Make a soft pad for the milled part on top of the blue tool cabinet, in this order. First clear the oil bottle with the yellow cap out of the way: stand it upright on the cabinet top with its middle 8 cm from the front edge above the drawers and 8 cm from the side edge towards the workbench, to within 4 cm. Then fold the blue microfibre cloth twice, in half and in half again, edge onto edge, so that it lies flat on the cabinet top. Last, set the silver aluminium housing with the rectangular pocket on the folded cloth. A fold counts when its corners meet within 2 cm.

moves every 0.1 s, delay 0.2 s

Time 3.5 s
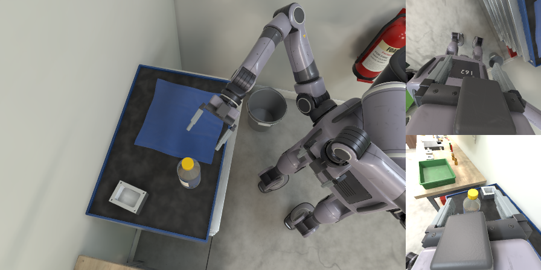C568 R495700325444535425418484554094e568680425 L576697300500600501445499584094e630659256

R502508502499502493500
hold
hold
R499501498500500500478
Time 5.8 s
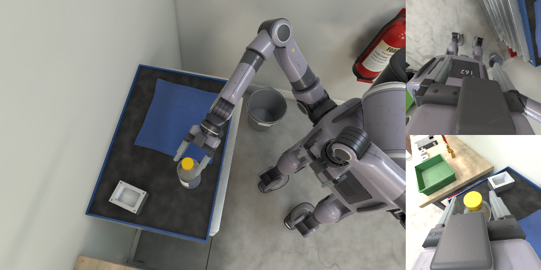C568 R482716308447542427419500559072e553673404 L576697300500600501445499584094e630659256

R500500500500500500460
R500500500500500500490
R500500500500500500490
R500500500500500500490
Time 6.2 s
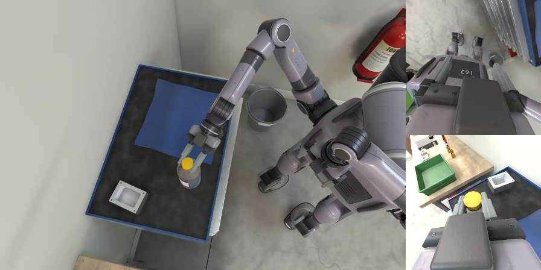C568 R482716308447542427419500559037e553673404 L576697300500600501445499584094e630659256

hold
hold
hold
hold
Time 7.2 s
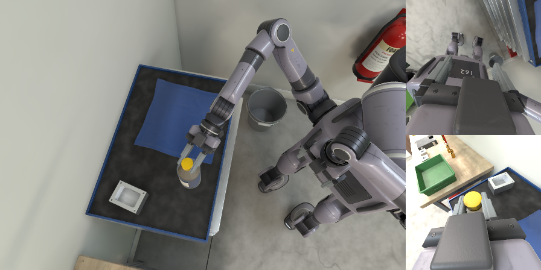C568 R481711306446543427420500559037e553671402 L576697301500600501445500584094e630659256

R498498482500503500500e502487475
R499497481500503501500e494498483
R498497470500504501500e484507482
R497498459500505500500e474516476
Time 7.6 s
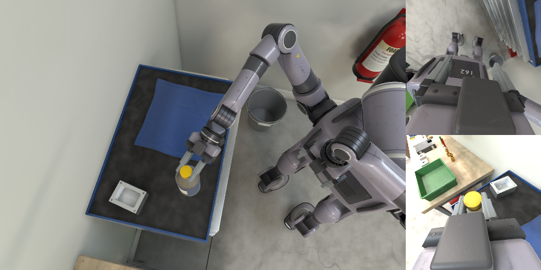C568 R481710298444543429422500562037e553667392 L576697300500600501445499584094e630659256

R497498452499506500500e468523473
R498498455499506501500e465532474
R499502468499504501500e472530481
R499509484499502500500e482521490
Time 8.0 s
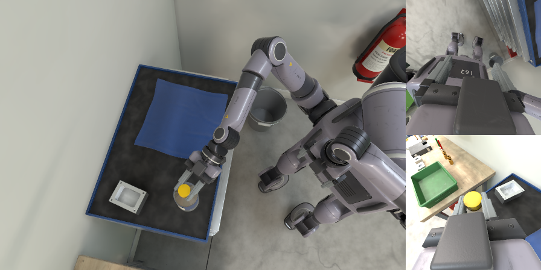C568 R480710281438543434427499568037e541676380 L576697300500600501445499584094e630659256

R500512495e489514497
R501511499e492511501
R501507500
R501502500
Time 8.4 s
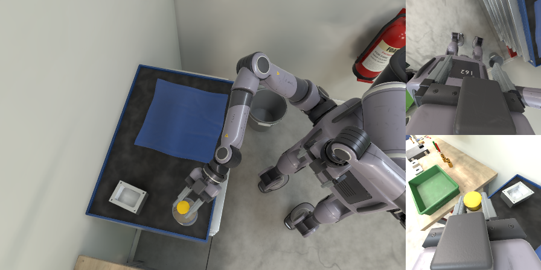C568 R479715274436542436429500570037e535683378 L576697300500600501445499584094e630659256

hold
hold
R500502500500500499525
hold
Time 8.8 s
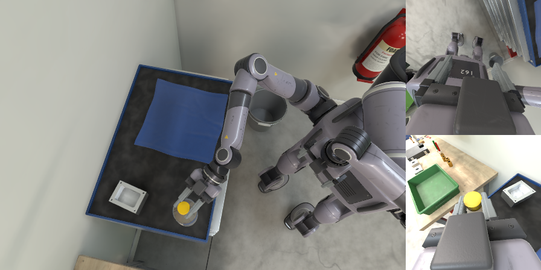C568 R479715274436542435429500570037e535684378 L576697300500600501445499584094e630659256

hold
R501502500500500500500
hold
hold
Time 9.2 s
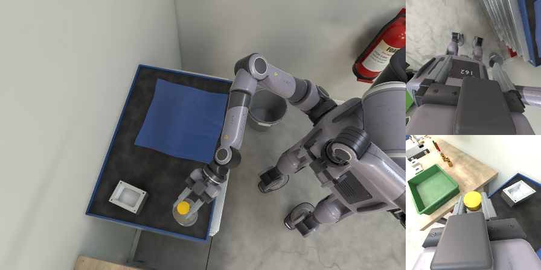C568 R479716274436542435429500570048e535684378 L576697301500600501445499584094e630659256

hold
hold
R508494509500500500532
R518488520
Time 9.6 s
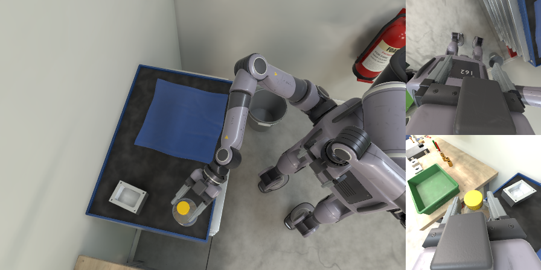C568 R479716274436542435429500570062e535684378 L576697300500600501445499584094e630659256

R525483529
R525486534
R519495541501502497500
R513504548502505494500
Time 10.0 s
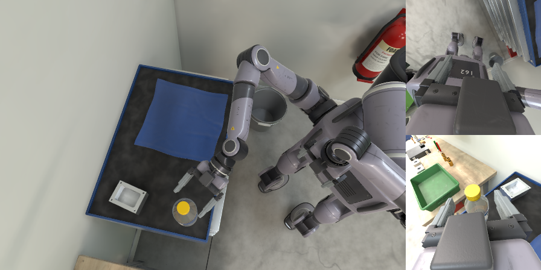C568 R487711283436542435429500570094e538681390 L576697301500600501445499584094e630659256

R507511552503506493500
R505515553503506493500e509523543
R503518555502506493500
R502517555502506493500
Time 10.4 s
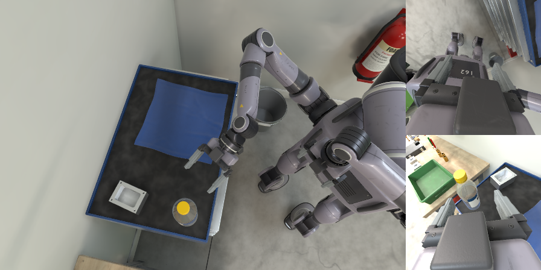C568 R492713303436548440434503575094e543687408 L576697300500600501445499584094e630659256

R503517552503506493500
R503515547503505493500
R502513538502504494500
R501510528501503496500
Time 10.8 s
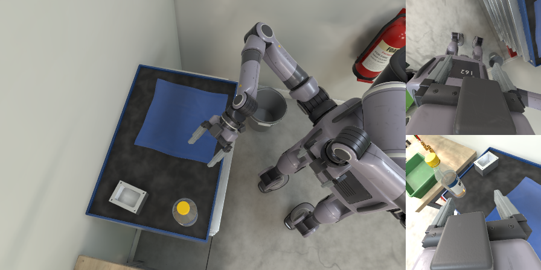C568 R494720325436556447440508580094e548702424 L576697301500600501445499584094e630659256

R501505515501502498500
hold
hold
hold
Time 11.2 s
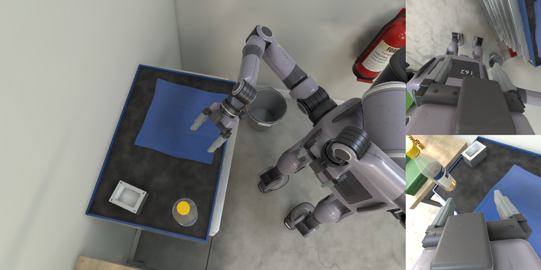C568 R494723335437559450444509582094e550709429 L576697301500600501445499584094e630659256

hold
R500500501
R499501502500501500500
R498501504500502499500
R497501506500503498500
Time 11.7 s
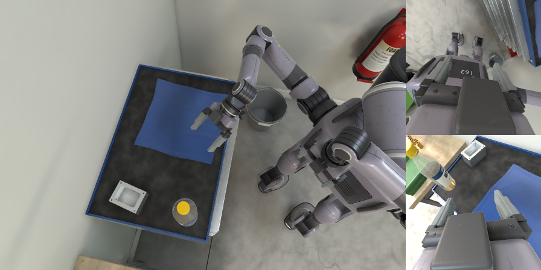C568 R494723335437560450444509582094e550709429 L576697300500600501445499584094e630659256

R496501509500503498500
R495503511500504498500e503501502
R494504512500505498500e504500503
R494503514500506497500e504500503
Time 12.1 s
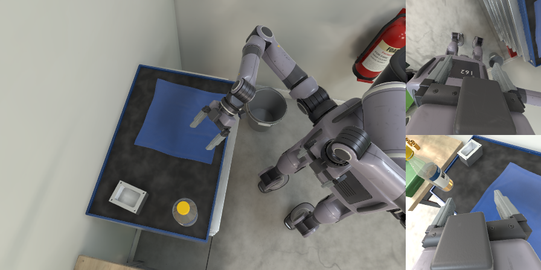C568 R493724338436561453448511585094e551710430 L576697300500600501445499584094e630659256

R493504516500506496500e504503504
R493505517500507496500e504503504
R493507518499508496500e504505504
R494507519499508495500e504506504
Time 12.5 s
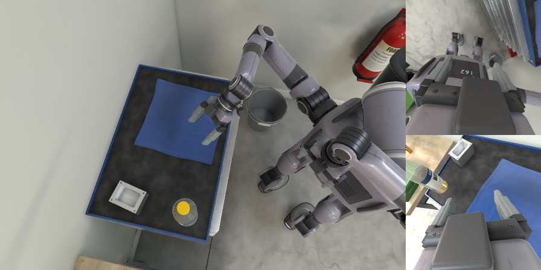C568 R490726344436564458456513589094e553711431 L576697300500600501445499584094e630659256

R494508519499508494500e503506503
R494509519499508493500e503507504
R495510518499508493500e502505502
R496511518499508493500e502506502
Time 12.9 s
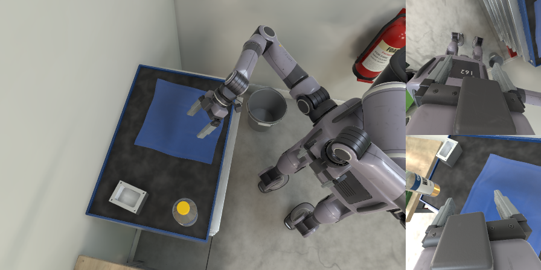C568 R487729352436568464467518593094e554714433 L576697300500600501445499584094e630659256

R497513517499508492500e501508502
R497513516499507492500e500510502
R498513515499507492500e499508501
R499514513499507492500e498507500
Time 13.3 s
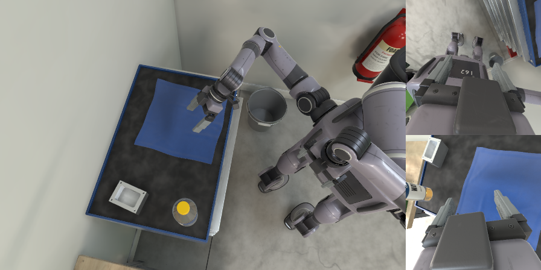C568 R486734359441575470480523595094e555718433 L576697300500600501445499584094e630659256

R500514510500506491500e497508499
R501514508500505491500e495509497
R501513507500505491500e495508497
R502513506500505492500e495507496
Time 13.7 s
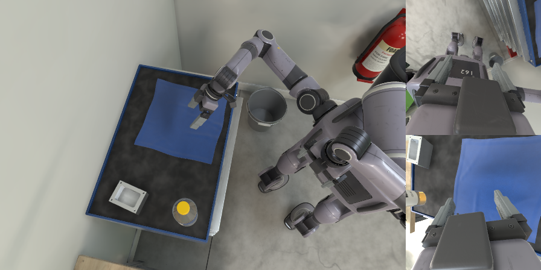C568 R485740364448581474492526596094e554721433 L576697300500600501445499584094e630659256

R502511504501505492500e494505496 Le500500501
R502511503502504492500e493505494
R502509502502504491500e491504493
R503509501503504491500e491502493 Le500500499
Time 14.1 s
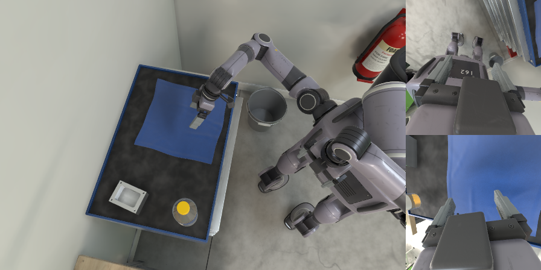C568 R486745366456587477500526597094e552723432 L576697300500600501445499584094e630659256

R503508501503503493500e492501494
R502504501503503494500e493498494 Le500501501
R502504502503503494500e493497494
R502501503504502495500e494496494
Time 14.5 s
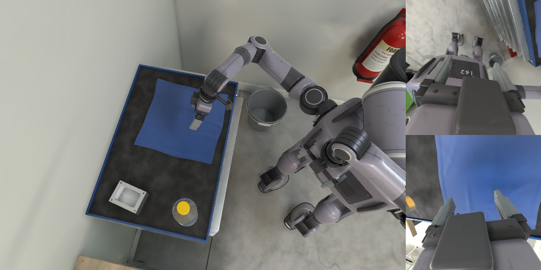C568 R487748367465592482508522597094e548724429 L576697300500600501445499584094e630659256

R503502503505502495500
R502500503504503496500e495494495 Le500500499
R501499504504503496500
R501497505504503497500e496492496 Le500502500
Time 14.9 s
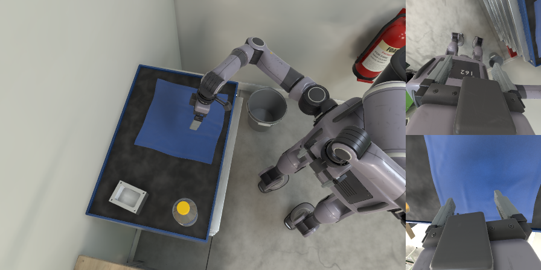C568 R488749368472595489513515598094e546722426 L576697301500600501445499584094e630658255

R501498504504502497500e498492496
R501496505504503497500e498492497
R501496506504503497500e497494496
R501496506504503498500e498494497
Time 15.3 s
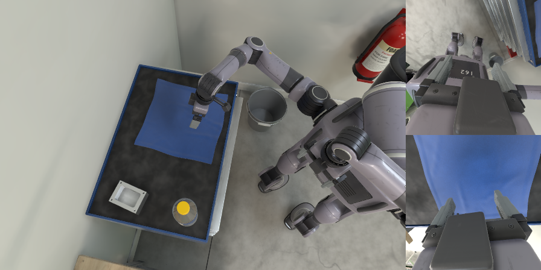C568 R488748370476597496518509598094e544719425 L576697300500600501445499584094e630659256

R501497505503502499500e499494498
R501497504503502499500e499494498
R500497504503502499500e499495498
R500497503
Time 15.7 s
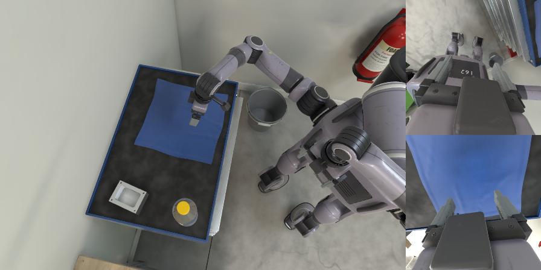C568 R489746372478598501522503598094e544716424 L576697301500600501445499584094e630659256

R500498503501501499500
hold
R500500501
hold
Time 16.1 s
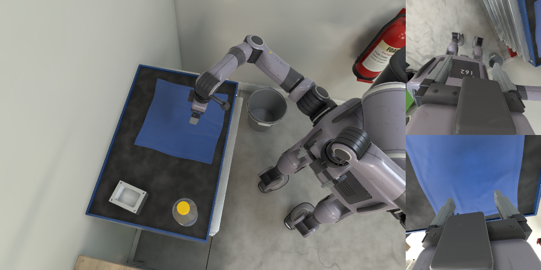C568 R489745373480598504524501597094e543716424 L576697300500600501445499584094e630659256

hold
R496504501499500493500
R491511502497500487500
R491523502497500489500
R495533501498500494500
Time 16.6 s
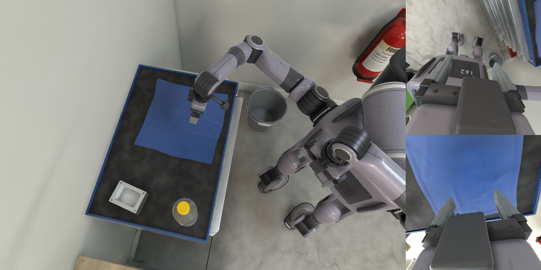C568 R488746374486599503524500597094e542715421 L576697301500600501445499584094e630659256

R498536501
R499533500500500499500
R500526500
R500518500
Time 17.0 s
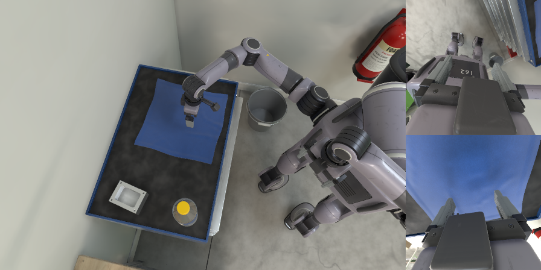C568 R486760374495600501524500597094e541718422 L576697301500600501445499584094e630659256

R500510500
hold
hold
hold
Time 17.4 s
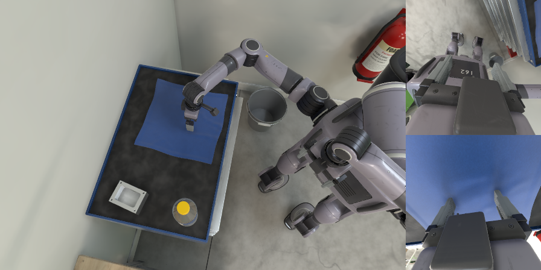C568 R485766374495600501524500597094e542719422 L576697300500600501445499584094e630659256

R495502501
R490502502
R491503502e497496496
hold
R499502501
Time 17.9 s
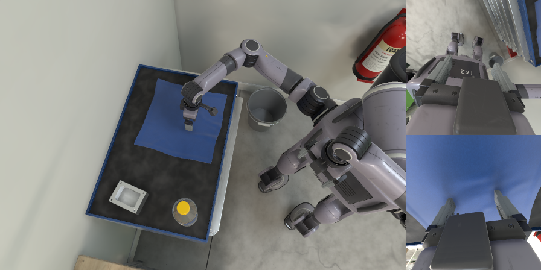C568 R483766375495600501524500597094e541718421 L576697300500600501445499584094e630659256

hold
R499500501500501500490
R499488501500500500490
R500475498500500500490
R504472487500500500460
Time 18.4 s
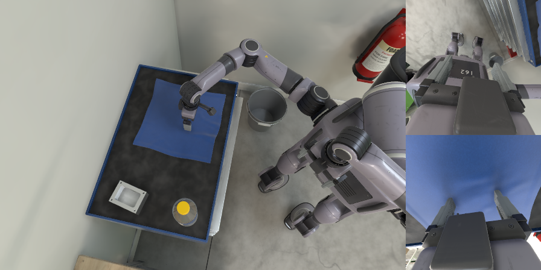C568 R483765375495600501524500597094e540718421 L576697300500600501445499584094e630659256

R508478475501500500460
R511488460501500500471
R514496449e486488477
R517499443500500499500
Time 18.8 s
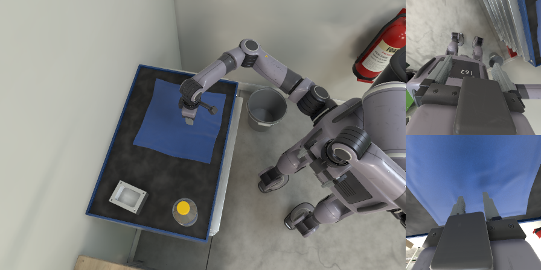C568 R485755368495600501524500597029e537714416 L576697300500600501445499584094e630659256

R517499443
R516500446
R515500450
R512499459499499499500
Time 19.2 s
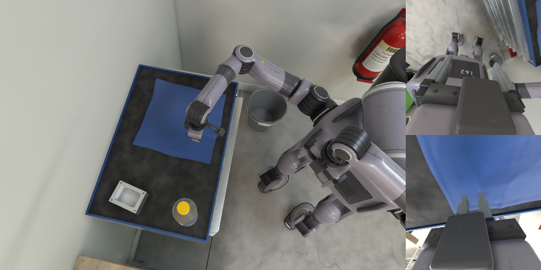C568 R492755344496600501524500597025e530710403 L576697300500600501445499584094e630659256

R509500471
R504500486500500500500e498495490
R501500495
hold
